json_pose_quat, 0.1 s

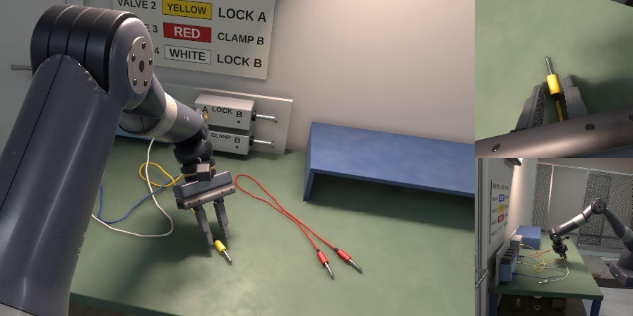R 520 -105 28, -42 -39 -82, -69 73 0, 27. Base. Camera 33 -210 555, 82 13 -56, 19 -98 6
{"arm": {"position": [0.520, -0.105, 0.028], "rotation": [0.281, 0.353, -0.886, 0.111], "gripper": 0.027}, "base": [0.000, 0.000, 0.000]}

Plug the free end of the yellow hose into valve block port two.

{"arm": {"position": [0.516, -0.108, 0.019]}}
